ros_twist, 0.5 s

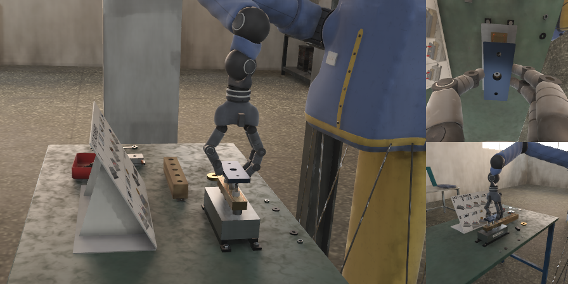R 626 231 163, 1 0 -100, -98 20 -1, 50, tips 0 -36 176, 15 36 178, -15 36 178. Base. Camera 1184 1355 604, -39 -88 -29, -92 39 5

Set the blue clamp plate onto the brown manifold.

twist: {linear: {x: 0.000, y: -0.001, z: -0.031}, angular: {x: 0.00, y: 0.00, z: 0.00}}
gripper: {position: 0.035}
thumb: {thumb_x: 0.000, thumb_y: 0.000, thumb_z: 0.000}
index: {index_x: 0.000, index_y: 0.000, index_z: 0.000}
middle: {middle_x: 0.000, middle_y: 0.000, middle_z: 0.000}
cmd_vel: {linear: {x: 0.000, y: 0.000}, angular: {z: 0.000}}
